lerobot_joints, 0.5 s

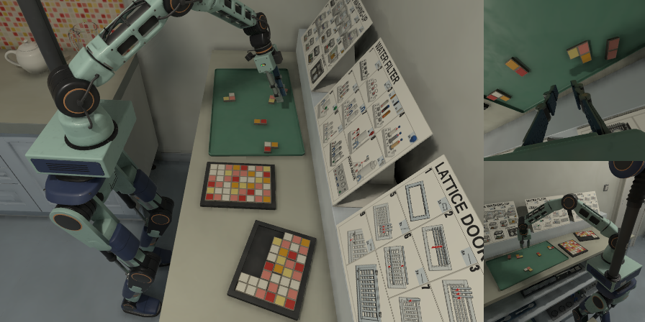R joints -37 54 9 71 -39 48 83, 597 380 83, 39 -12 -91, 29 96 -1, 34. Torso joints 404. Base. Camera 515 -697 835, -4 69 -73, 100 7 1
{"j1.pos": -37.1, "j2.pos": 54.4, "j3.pos": 9.1, "j4.pos": 71.1, "j5.pos": -39.0, "j6.pos": 48.5, "j7.pos": 83.0, "grip.pos": 25, "t1.pos": 403.6, "forward.pos": 0.0, "left.pos": 0.0, "turn_left.pos": 0.0}

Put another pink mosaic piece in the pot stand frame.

{"j1.pos": -46.8, "j2.pos": 69.0, "j3.pos": 7.6, "j4.pos": 45.2, "j5.pos": -39.0, "j6.pos": 59.3, "j7.pos": 83.9, "grip.pos": 25, "t1.pos": 403.6, "forward.pos": -0.1, "left.pos": -0.2, "turn_left.pos": 0.0}
